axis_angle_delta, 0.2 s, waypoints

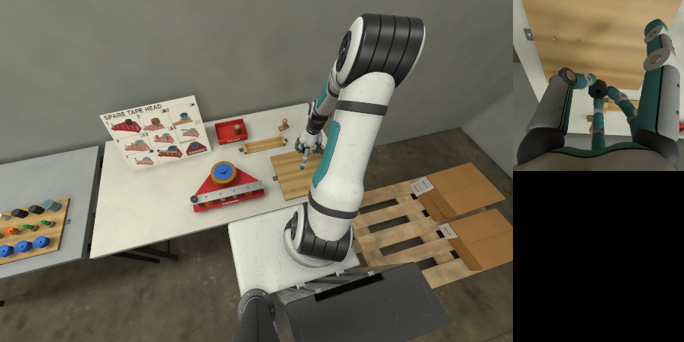R 465 -198 1009, 0 0 -100, 75 66 0, 26, tips 0 -20 146, 94 -30 143, 12 16 146, -13 18 146, -93 -31 143. Base. Head -15 61. Camera 5 168 1777, 47 -13 -87, -26 -97 0

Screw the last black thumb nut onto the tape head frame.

position: -1.6 4.3 1.0; rotation: 0.00 0.01 1.00 22.1; gripper: 1.1; thumb: 0.0 1.9 -1.2; index: -0.3 0.1 0.2; middle: -1.1 -1.5 -1.0; ring: 1.0 -1.5 -0.9; little: 0.2 0.1 0.2
base: 0.0 0.0 0.0
